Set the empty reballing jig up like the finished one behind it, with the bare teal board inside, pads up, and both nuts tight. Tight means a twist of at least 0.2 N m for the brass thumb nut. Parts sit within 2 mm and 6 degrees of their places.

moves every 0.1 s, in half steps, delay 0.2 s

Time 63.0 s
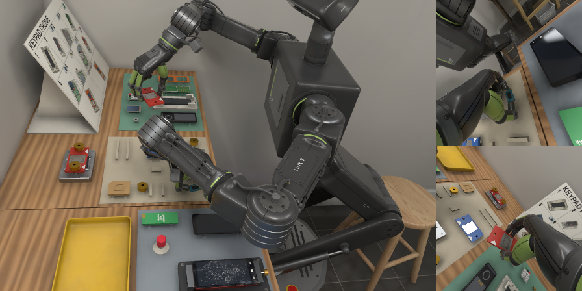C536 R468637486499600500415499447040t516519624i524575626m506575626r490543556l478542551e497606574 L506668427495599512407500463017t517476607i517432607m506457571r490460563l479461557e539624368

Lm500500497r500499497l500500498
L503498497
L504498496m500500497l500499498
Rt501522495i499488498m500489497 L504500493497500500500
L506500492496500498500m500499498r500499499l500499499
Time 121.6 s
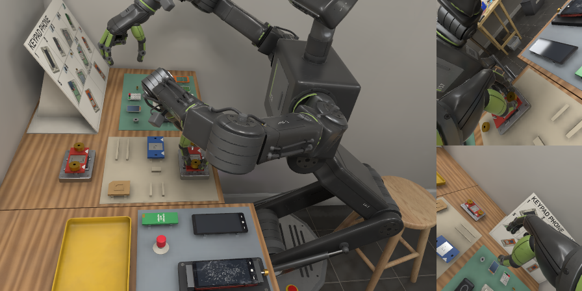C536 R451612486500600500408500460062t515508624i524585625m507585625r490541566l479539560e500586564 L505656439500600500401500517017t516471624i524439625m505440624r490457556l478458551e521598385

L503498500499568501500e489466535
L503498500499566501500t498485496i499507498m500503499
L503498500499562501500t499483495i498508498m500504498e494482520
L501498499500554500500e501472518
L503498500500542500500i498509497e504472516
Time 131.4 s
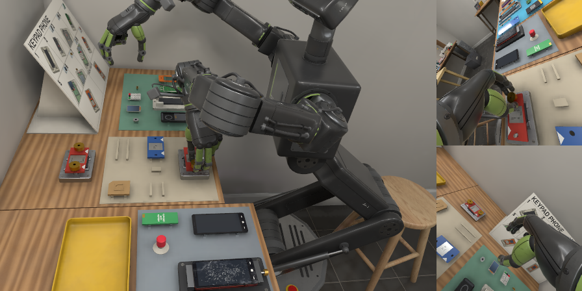C536 R451612486500600500408500460062t515508624i524585625m507585625r490541566l479539560e500587564 L505656438500600500453500588027t516476625i524433626m505435625r490457556l478458551e517587396

Lm501500500r500499505l500501504
Lr500501505l501501504
L501498501500492500500
L501498501500476500500r500500502
L501498501499458501500r500500501l500500501
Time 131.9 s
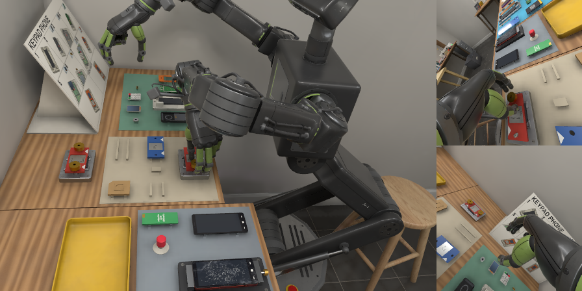C536 R451612486500600500408500460062t515508624i524585625m507585625r490541566l479539560e500587564 L505656438500600500453500588038t515480624i524427625m506427625r490459563l479461558e517587396

L501498501499442501500e504500493
L503498500500430500500
L503498500500422500500e515504478
L503500500501418501500
L501498501501420501500e525506468
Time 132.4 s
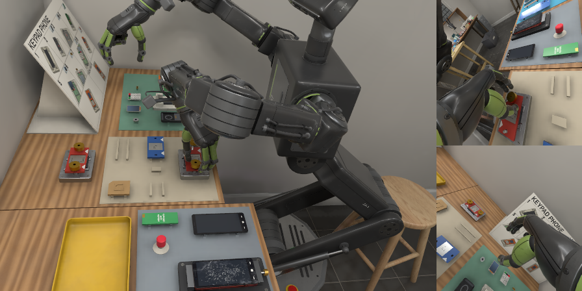C536 R451612486500600500408500460062t515508624i524585625m507585625r490541566l479539560e500587564 L505656438500600499420501560038t515480625i524427625m506427625r490460566l479461559e518588394

L501498501500420500500
L501496501500418500500
L501498501501418501500
L501498501501418501500e543534446
L501498501500418500500
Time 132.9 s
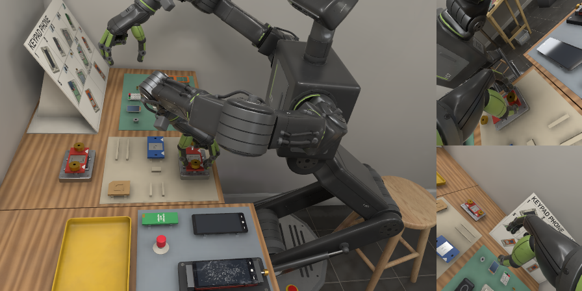C536 R451612486500600500408500460062t515508624i524585625m507585625r490541566l479539560e500587564 L505656439500600499401500487038t515480625i524427625m506427625r490460566l479461559e525590385

L500498500500420500500
L501498501500418500500
L501496501499418501500
L501498501499420501500e566532459
L501498501501418501500
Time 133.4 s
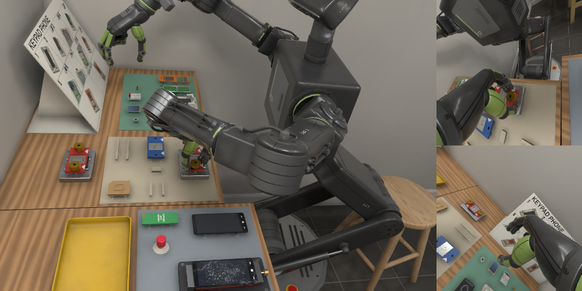C536 R451612486500600500408500460062t515508624i524585625m507585625r490541566l479539560e500587564 L505656439500600499439500421038t515480625i524427625m506427625r490460566l479461559e540597371

L503498500501418501500
L503496500500418500500
L501496501500422500500
L501498504500426500500
L501498504500436500500
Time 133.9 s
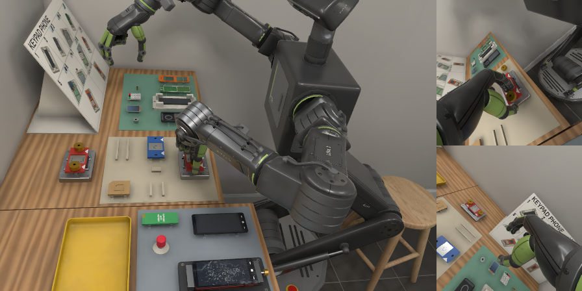C536 R451612486500600500408500460062t515508624i524585625m507585625r490541566l479539560e500587564 L505656438500600499513499401038t515480625i524427625m506427625r490460566l479461559e558605362

L501498501500452500500
L500498500500468500500
L501498501
hold
hold
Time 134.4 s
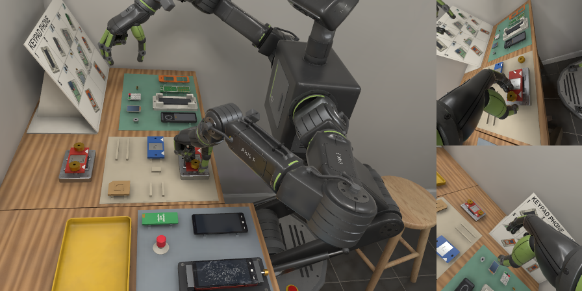C536 R451612486500600500408500460062t515508624i524585625m507585625r490541566l479539560e500587564 L505656438500600500561500421038t515480625i524427625m506427625r490460566l479461559e565609360

Lt500494500i500504500m500504500
hold
Lm500504500
Lt500495500i500504500m500504500
Lt500496500i500504500m500504500
Lt500495500m500504500
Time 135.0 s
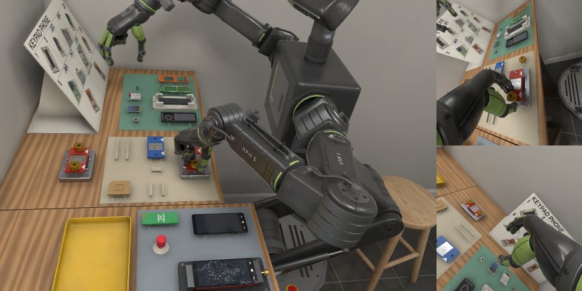C536 R451612486500600500408500460062t515508624i524585625m507585625r490541566l479539560e500587564 L505656438500600500562500421029t515474625i524431625m506431625r490460566l479461559e565609360

Lt500495499i500504500m500504500
Lt500500499i500504500m500504500
Lm500504500
L501498501t500496499i499500500m500501500
Lt501488497i499503499m500503498r500500498l500499498
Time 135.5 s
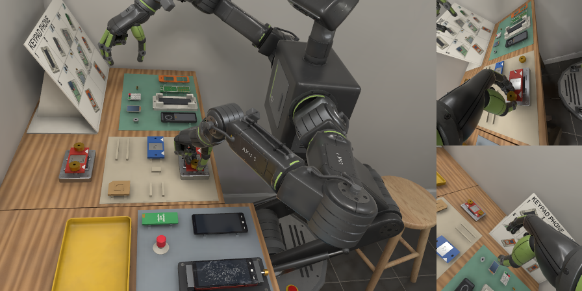C536 R451612486500600500408500460062t515508624i524585625m507585625r490541566l479539560e500587564 L505656438500600500562500421020t515472624i524436625m506437625r490460566l479461559e565609360

Lt502482495i499506498m500505497r500500497l501500497
L501498501500502500500t502482495i499507498m499507497
L503496503500512500500r500500497l501500497
L503496503499526501500i499508497r500500497
L501498504499542501500t502485495l500500498
L501498504500554500500r500500497l500500498
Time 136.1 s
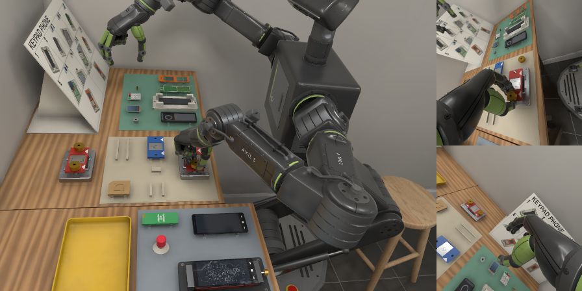C536 R451612486500600500408500460062t515508624i524585625m507585625r490541566l479539560e500587564 L505656438501600500558500419017t515468624i524435625m506437625r490460563l479461556e565609360

L503498503501562499500
L503498503500568500500r500499497l500499498
L504498504500570500500e450478517
L504496504500570500500
L506498503500568500500t501484495i499507498r500499499l500499499
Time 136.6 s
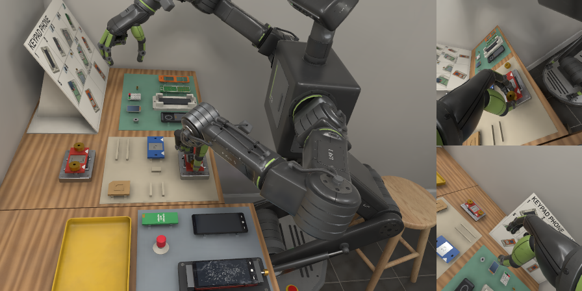C536 R451612486500600500408500460062t515508624i524585625m507585625r490541566l479539560e500587564 L505656438500600500518500402017t515469624i524436625m505438625r490460559l479461553e557606362

L506498503499570499500
L506498503499570499500e440482532
L504498502499570499500t502484495r499499499l500499499
L506498500500570500500
L506498500500570500500e448490535
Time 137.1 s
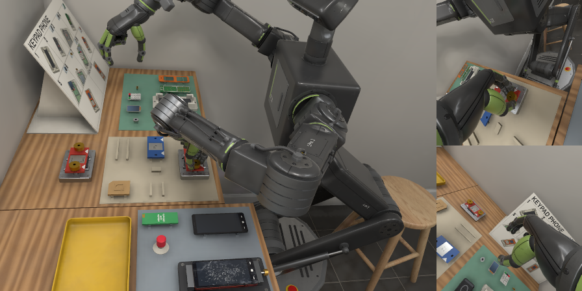C536 R451612486500600500408500460062t515508624i524585625m507585625r490541566l479539560e500587564 L505656439500600500448500415017t514469624i524436625m505438625r490458557l479459552e542602369

L506498500497570500500
L506498500497570500500
L506498500497570500500e456492538
L506498500497570500500
L504498499497570500500
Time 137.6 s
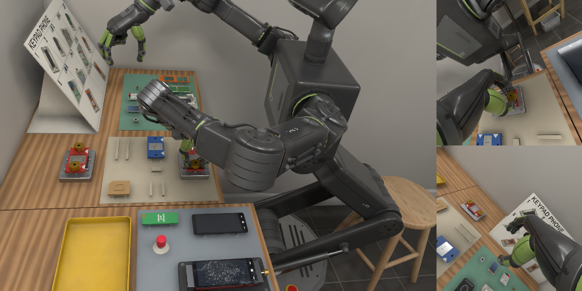C536 R451612486500600500408500460062t515508624i524585625m507585625r490541566l479539560e500587564 L505656439500600500406500465017t514470624i524437625m505439625r490458556l478458551e528600378

L504498499499570499500e469492534
L504498499497570500500
L504498499499570501500e481474535
L504498499499570501500e489458535
L503498497499568501500e493460534
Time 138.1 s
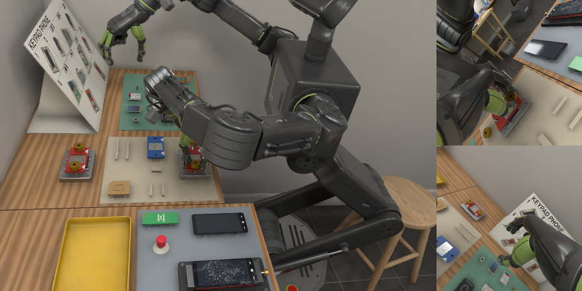C536 R451612486500600500408500460062t515508624i524585625m507585625r490541566l479539560e500586565 L505656439500600500404500529017t515470624i524437624m505439624r490458556l478458551e519598388

L503498497497566500500
L503496497499560501500e498478518
L503496497499548501500e504470516
L502498496499534501500
L500498497499518501500
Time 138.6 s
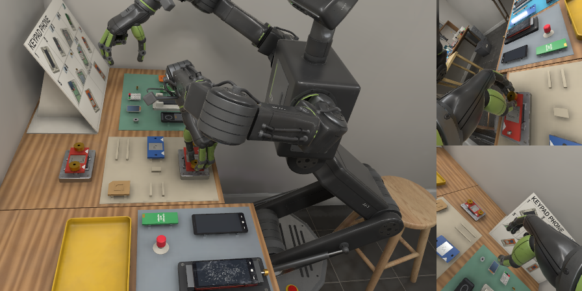C536 R451612486500600500408500460062t515508624i524585625m507585625r490541566l479539560e500587564 L505656439501600500439500580017t515470624i524437625m505439624r490458556l478458551e517589395

hold
hold
Lt500487497i499505499m501503499
Lt500496499i500502500m500501500
Lt500501500i500499500m500499500
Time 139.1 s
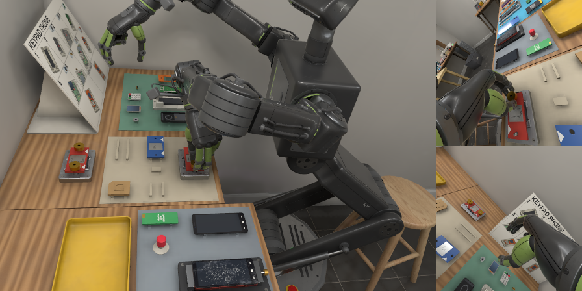C536 R451612486500600500408500460062t515508624i524585625m507585625r490541566l479539560e500587564 L505656439501600500453501588017t515470624i524437625m505439624r490458556l478458551e517587396

Lt500503500i500497500m499497500
L501498499t500505500i500495500m500495500
Lt500508500i500491500m500489500r500500503l501502502
Lt500508500i500494501r500501504l501503503
Lt500504500i500496500m501494500r500502507l501502506
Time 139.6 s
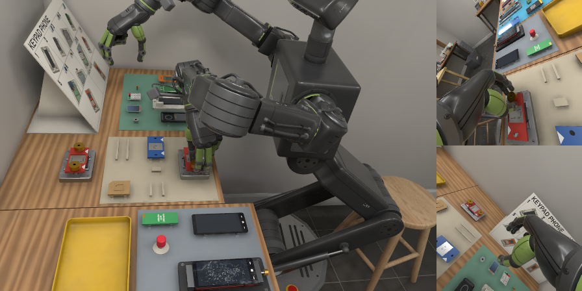C536 R451612486500600500408500460062t515508624i524585625m507585625r490541566l479539560e500587564 L505656438500600499453501588026t515474624i524432625m505435625r490458556l478458551e517587396

Ll500501505
Lm501499501r500501505
L503498500500498500500r500500502l500500502
L503498500500486500500r500500502l500500502e501496501
L501498501500468500500
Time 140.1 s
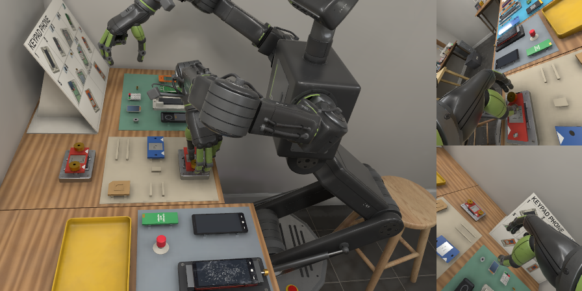C536 R451612486500600500408500460062t515508624i524585625m507585625r490541566l479539560e500587564 L505656438500600499453501588038t515480624i524427625m506427625r490460564l479461557e517587396

L501498501500450500500
L503500500500436500500e507504487
L503498500500426500500
L501496501499420501500
L501498501499418501500e519504471
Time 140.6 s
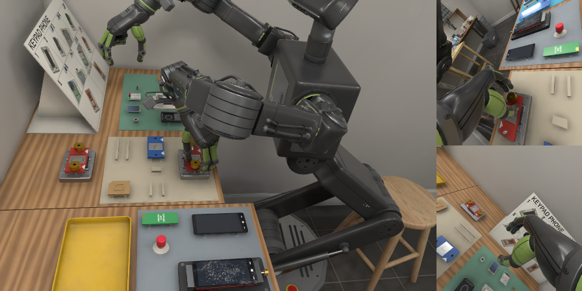C536 R451612486500600500408500460062t515508624i524585625m507585625r490541566l479539560e500587564 L505656438500600499425501566038t515480624i524427625m507427626r490460566l479461559e518588395

L501500501501418501500
L501498501501418501500e532506461
L501498501500418500500e537518454
L500496500500420500500
L501498501501418501500e547540442
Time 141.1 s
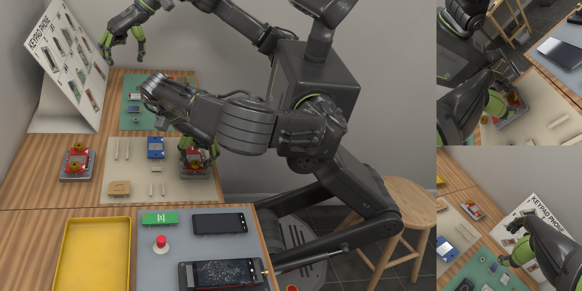C536 R451612486500600500408500460062t515508624i524585625m507585625r490541566l479539560e500587564 L505656439500600499401500487038t515480624i524427625m507427626r490460566l479461559e524589386

L501496501501418501500
L503496500500418500500
L501498501499418501500
L501498501499420501500
L501498501500418500500
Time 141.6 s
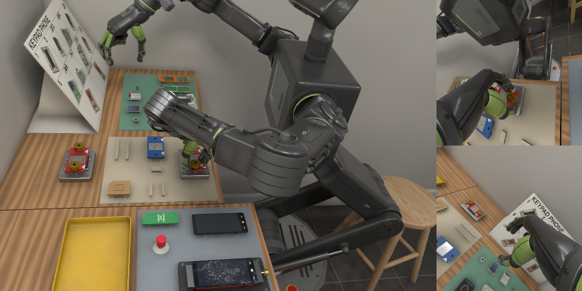C536 R451612486500600500408500460062t515508624i524585625m507585625r490541566l479539560e500587564 L505656438501600499433500426038t515480624i524427625m507427626r490460566l479461559e538597372

L501498501501418501500
L501498501501418501500
L503498503500420500500
L503496503500424500500
L501496501500430500500
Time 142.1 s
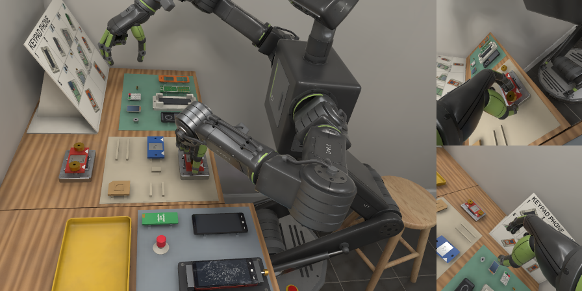C536 R451612486500600500408500460062t515508624i524585625m507585625r490541566l479539560e500587564 L505656438500600500512500401038t515480624i524427625m507427626r490460566l479461559e556604363

L501498501500442500500
L500498503499458501500
L501498501500478500500
hold
L501498501
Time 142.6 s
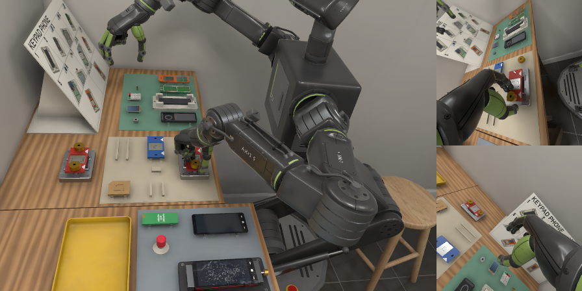C536 R451612486500600500408500460062t515508624i524585625m507585625r490541566l479539560e500587564 L505656438500600499561499420038t515480624i524427625m507427626r490460566l479461559e565608360

hold
hold
Lt500495500i500504501m500506500
hold
Lt500495500i500505500m500506500
Lt500496500i500507500m500506500
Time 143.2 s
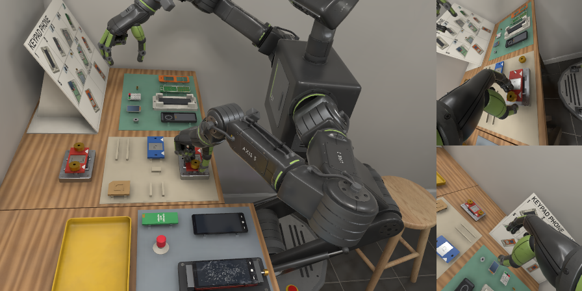C536 R451612486500600500408500460062t515508624i524585625m507585625r490541566l479539560e500587564 L505656438500600500561500421034t515478624i524429626m507429626r490460566l479461559e565608360

Lt500496500i500507500m500506500
Lt500496500i500506500m500506500
Lt500496500i500507499m500506499
Lt500498499i499503499m500503499
Lt501491497i499506498m499505497r500500499l500500499
Lt501485495i498508497m499507496r500500497l501500497
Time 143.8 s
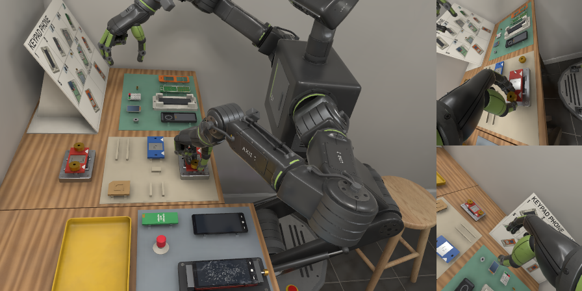C536 R451612486500600500408500460062t515508624i524585625m507585625r490541566l479539560e500587564 L505656438500600500561500421020t515472625i525437626m507438626r490460566l479461559e565608360

L503498500499506501500t502483495i498509497m499508496
L501496501499518501500i498510497m500509497r500500497
L501496501500534500500r500500497l501499498
L503496503500550500500t501485496m500508497l500500498
L504498502500560500500r500500497l500500498
L506498503500566500500r500499497l500500498
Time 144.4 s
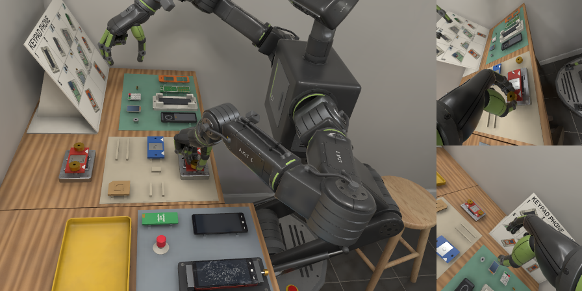C536 R451612486500600500408500460062t515508624i524585625m507585625r490541566l479539560e500587564 L505656438500600500550500413017t516470624i524437626m506439625r490460562l479461556e564608360

L504498502499568499500
L503498503499570499500r500499497l500499498
L503498503499570499500
L504498502500568500500e443484527
L503498500500568500500t501484495r500499499l500499499
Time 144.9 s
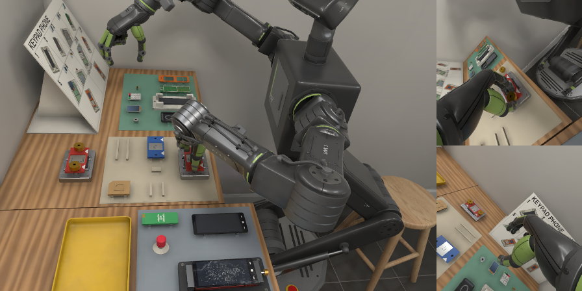C536 R451612486500600500408500460062t515508624i524585625m507585625r490541566l479539560e500587564 L505656439500600499497499400017t515470624i524438626m506439625r490459558l479460553e553604364

L503498500499570499500
L503498500499570499500e442488535
L503498500500568500500r500498499
L503498500500568500500e449488537
L503498500500568500500
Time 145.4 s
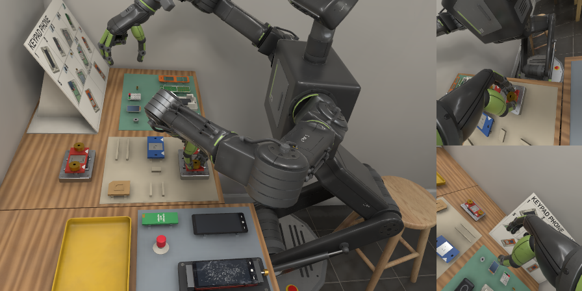C536 R451612486500600500408500460062t515508624i524585625m507585625r490541566l479539560e500587564 L505656439500600499431500427017t515471624i524438626m506439625r490458556l478459551e537601372

L503498500499568499500
L503498500499570499500e458492540
L503498500499570501500
L503498500499568501500
L503498500500568500500e474494533
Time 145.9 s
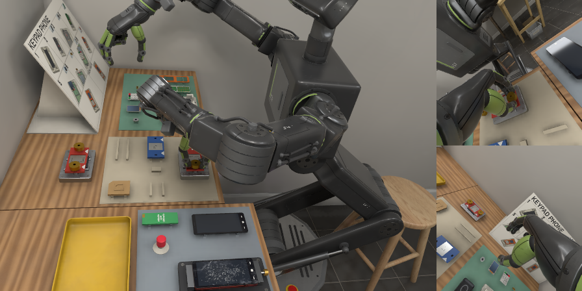C536 R451612486500600500408500460062t515508624i524585625m507585625r490541566l479539560e500587564 L505656439501600500401501484017t514471624i523438626m506439625r490457556l478459551e524599381

L503498500500568500500e479478533
L503498500500568500500e483466535
L503498500499568499500e489458535
L503498500500566500500
L503498500500564500500e495486518
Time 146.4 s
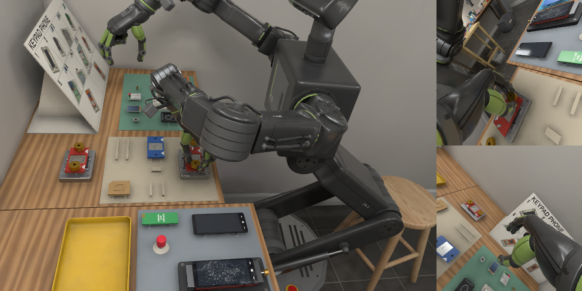C536 R451612486500600500408500460062t515508624i524585625m507585625r490541566l479539560e500586564 L505656439500600500412500548017t515471624i523439626m506440625r490457556l478459551e518594390

L503498500500554500500e498484516
L501498501499540501500e502476514
L500498500500524500500
L503496500500510500500e501488504
hold
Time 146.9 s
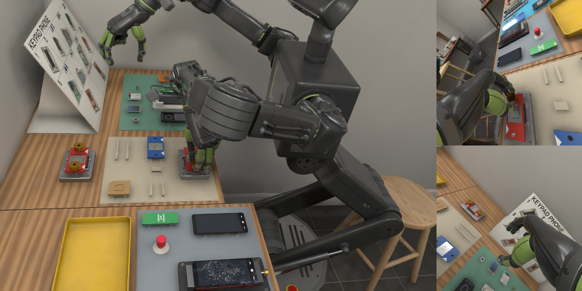C536 R451612486500600500408500460062t515508624i524585625m507585625r490541566l479539560e500587564 L505656438500600500449500586017t515471624i524438626m506440625r490457556l478459551e517588396

Lt500483495i499509497m500505498l500499500
hold
hold
Lt500487496i499506498m500504498
Lt500496499i499502499m500502499
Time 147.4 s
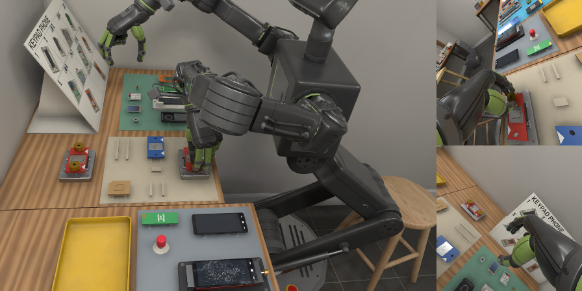C536 R451612486500600500408500460062t515508624i524585625m507585625r490541566l479539560e500587564 L505656438500600500453500588017t515471624i524439626m506440625r490457556l478458551e517586396

Lt500501500i500499500m500499500
Lt500503500i500497500m500497500
L500498500t500505500i500495500m500495500
Lt500509500i500489500m500488500r500502503l500501501
Lt500507500i500491500m500490500r500501503l501503504
Lt500503500r500502507l501502506
Lt500499500i500499500r500501503l501501504
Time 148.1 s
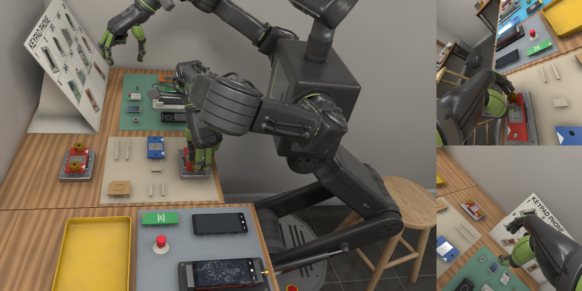C536 R451612486500600500408500460062t515508624i524585625m507585625r490541566l479539560e500587564 L505656438500600500453500588029t515477624i524432626m507433625r490457556l478458551e517587396

Lr500503504l500500502
L503498503500498500500r500502503l500500502
L503498503500486500500r500500504
L503498500500468500500
L501498499500450500500r500499501l500500502
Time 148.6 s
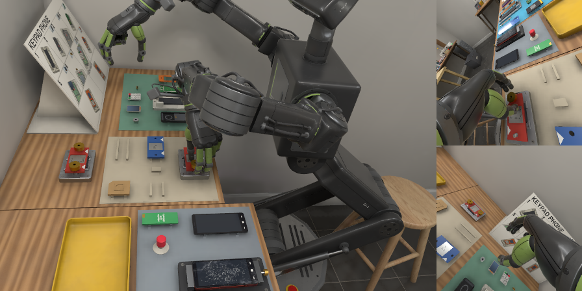C536 R451612486500600500408500460062t515508624i524585625m507585625r490541566l479539560e500587564 L505656438500600500452500588038t515480624i524427626m507427625r490461563l478460557e517587396

L501498501500436500500r500500501e507502490
L501498501500426500500
L501498501499420501500e516504476
L501498501500418500500
L501498501501418501500e525506465
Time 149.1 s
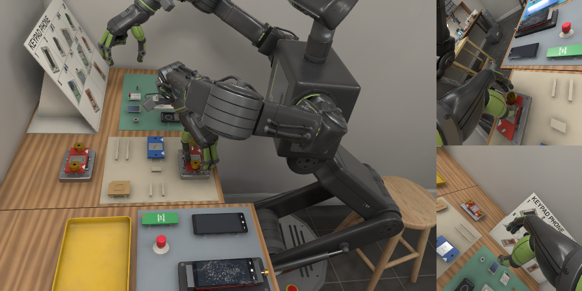C536 R451612486500600500408500460062t515508624i524585625m507585625r490541566l479539560e500587564 L505656439500600499416500554038t515479624i524427626m507427625r490460566l478460559e519588394

L501498501500420500500
L501496501500420500500
L501498501500418500500e541530447
L501498501500418503500e548542441
L503498500500418503500
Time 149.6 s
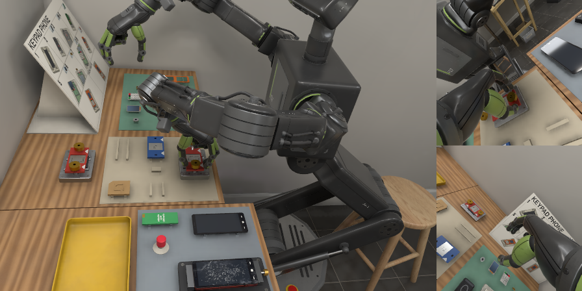C536 R451612486500600500408500460062t515508624i524585625m507585625r490541566l479539560e500587564 L505656439501600499402500479038t515479624i524427626m507427625r490460566l478460560e526590384

L503498500500418500500
L501498501500418500500
L501498501500418500500
L501498501501418501500
L501498501501418501500
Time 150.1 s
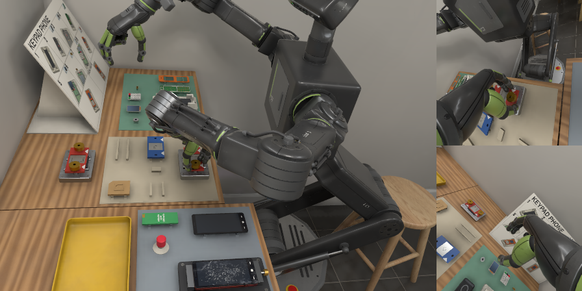C536 R451612486500600500408500460062t515508624i524585625m507585625r490541566l479539560e500587564 L505656439500600499445499416038t515479624i524427626m507427625r490460566l478460560e541598370

L501498501499418501500
L501498501500418500500
L501496501500424500500
L501496501500430500500
L503498503500444500500
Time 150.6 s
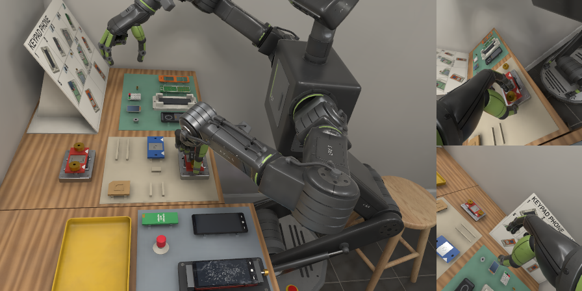C536 R451612486500600500408500460062t515508624i524585625m507585625r490541566l479539560e500587564 L505656438500600499512499401038t515479624i524427626m507427625r490460566l478460560e559605362

L503498503500460500500
L501498501500478500500
hold
L501498501499498501500
hold
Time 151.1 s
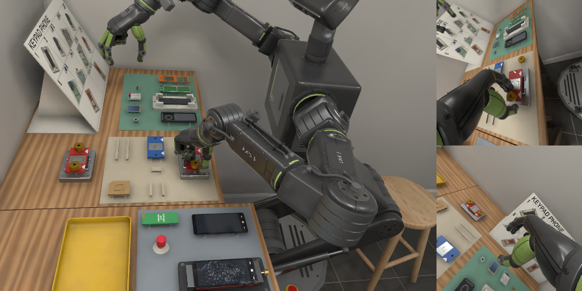C536 R451612486500600500408500460062t515508624i524585625m507585625r490541566l479539560e500587564 L505656438500600500561500421038t515479624i524427626m507427625r490460566l478460560e565608360

L503498503500500500500
hold
L501498501
hold
Lt500495500i500506500m500505500
hold
Li500506500m500505500
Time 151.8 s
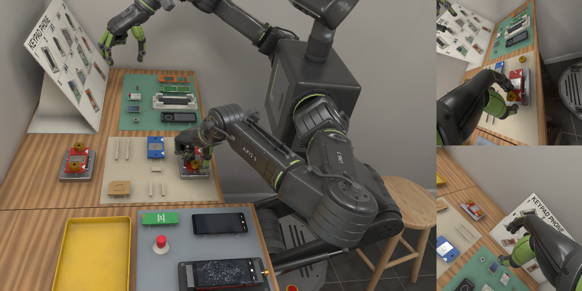C536 R451612486500600500408500460062t515508624i524585625m507585625r490541566l479539560e500587564 L505656438500600500562500421038t515479624i524427626m507427625r490460566l478460560e565608360

Lt500496500i500506500m500505500
Lt500496500i500506500m500505500
Li500506500m500505500
Lt500496500i500502500m500505500
Lt500501500m500505500
